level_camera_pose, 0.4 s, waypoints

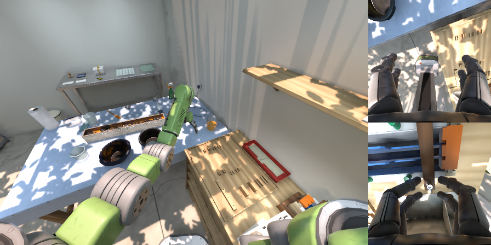R 664 699 -68, 0 100 0, 36 0 -93, 33, tips 18 -24 147, 18 24 147, -18 24 147, -18 -24 146. L 1 552 520, 0 100 0, 100 0 6, 126, tips 18 74 147, 18 -74 147, -18 -74 147, -18 74 147. Base. Camera 850, 0 68 73, 100 0 0
R666675233500600500536500407033t500500500i500500500m500500500r500500500 L500638380500600500600500506126t500500500i500500500m500500500r500500500 B500500500

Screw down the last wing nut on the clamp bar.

R666675233500600500536500407018t500509500i500493500m500493500r500505500
